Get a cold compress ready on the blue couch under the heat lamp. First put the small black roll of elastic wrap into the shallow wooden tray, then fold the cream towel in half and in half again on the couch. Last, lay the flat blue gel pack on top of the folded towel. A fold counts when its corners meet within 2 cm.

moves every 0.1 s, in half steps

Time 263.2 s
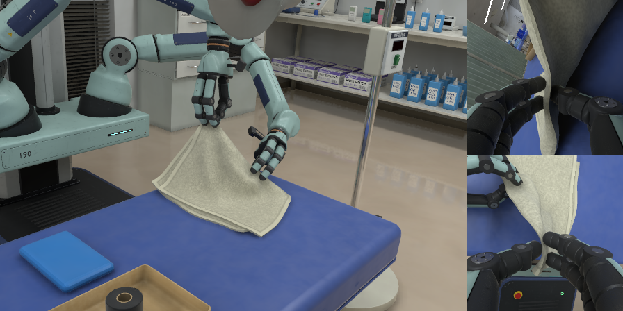C521 R491593554498596471443475421001t500485675i515506679m485511676e408505556 L524627546468522408450578537002t500516677i515493678m485491679e507559671

R499488487496498499500 L508468477499504487500
R495482480495496497500 L506454467498506483500
R490478473493496496500 L505440454497508479500
R486476466490496498500 L503430441496510474500
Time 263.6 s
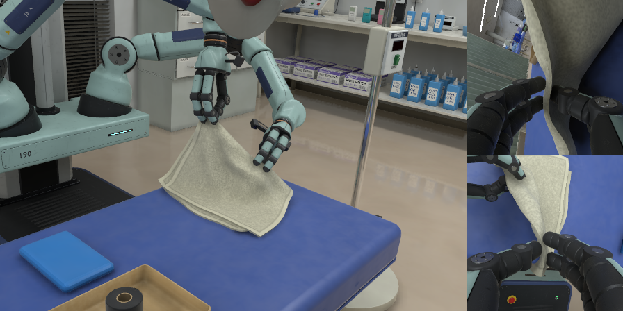C521 R490590549500594467445473421001t500485675i515506679m485511676e405502555 L525616538466525409462585537002t500516677i515493678m485491679e507554666

R481474460490494498500 L499422432495512470500
R477472453490494498500 L494424426495512470500
R474472448490494498500 L489424423495510472500
R472474448490496498500 L487428420496508474500
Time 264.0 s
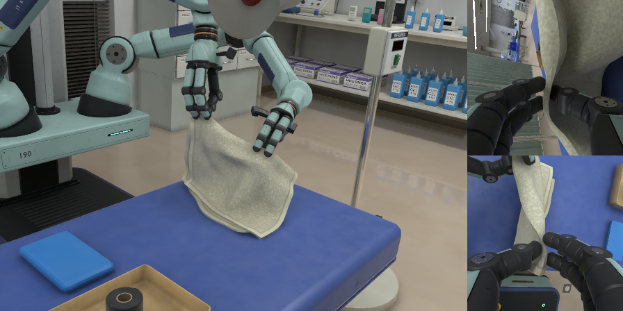C521 R485584539504592461448468421001t500485675i515506679m485511676e399497553 L523601523464529411483592536002t500516677i515493678m485491679e506545655

R468474447490496498500 L483432419496508474500
R466476446492496498500 L477436420496508474500
R465478444492496498500 L475442421496508476500
R461482441492496498500e456476470 L471448420497508481500
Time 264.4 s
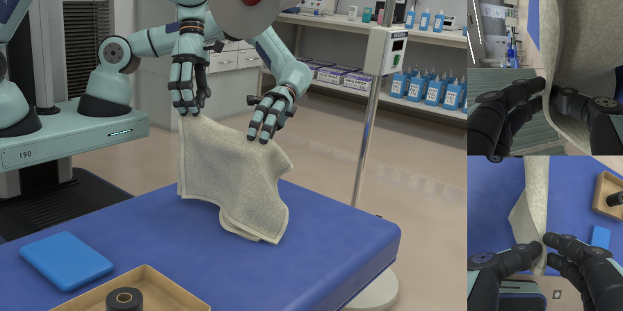C521 R478579527507589456449465421001t500485675i515506679m485511676e390491549 L518588506464533413502594534001t500516677i515493678m485491679e504539643

R459484442494496499500 L469452420496506483500
R459484442494498499500 L465456419498506483500
R457486442494498499500 L462460422498504485500
R458488446 L461468426497502487500
